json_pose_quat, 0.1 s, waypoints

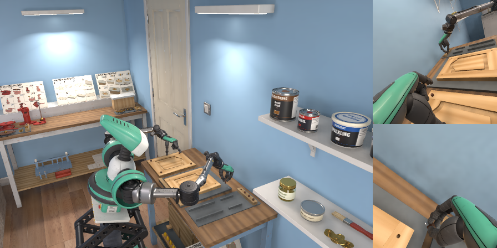R 690 -111 79, 1 0 -100, 99 10 1, 3, tips 15 37 124, 24 53 125, 6 56 125, -10 43 56, -22 41 51. L 495 305 109, 6 -41 -91, -68 65 -34, 72, tips 15 12 123, 15 -105 124, 6 -44 74, -10 -40 66, -21 -40 59. Base. Camera -81 -1460 1089, 33 86 -38, 93 -37 -2
{"right": {"position": [0.690, -0.111, 0.079], "rotation": [0.002, 0.669, 0.743, 0.003], "gripper": 0.003, "thumb": [0.015, 0.037, 0.124], "index": [0.024, 0.053, 0.125], "middle": [0.006, 0.056, 0.125], "ring": [-0.010, 0.043, 0.056], "little": [-0.022, 0.041, 0.051]}, "left": {"position": [0.495, 0.305, 0.109], "rotation": [0.049, 0.365, -0.906, 0.208], "gripper": 0.072, "thumb": [0.015, 0.012, 0.123], "index": [0.015, -0.105, 0.124], "middle": [0.006, -0.044, 0.074], "ring": [-0.010, -0.040, 0.066], "little": [-0.021, -0.040, 0.059]}, "base": [0.000, 0.000, 0.000]}

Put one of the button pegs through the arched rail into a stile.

{"right": {"position": [0.652, -0.074, 0.074], "rotation": [0.000, 0.669, 0.744, 0.002], "gripper": 0.000, "thumb": [0.015, 0.046, 0.120], "index": [0.023, 0.050, 0.124], "middle": [0.006, 0.052, 0.124], "little": [-0.021, 0.041, 0.051]}, "left": {"position": [0.495, 0.305, 0.108], "rotation": [0.049, 0.368, -0.905, 0.207], "gripper": 0.071, "thumb": [0.015, 0.011, 0.123]}}
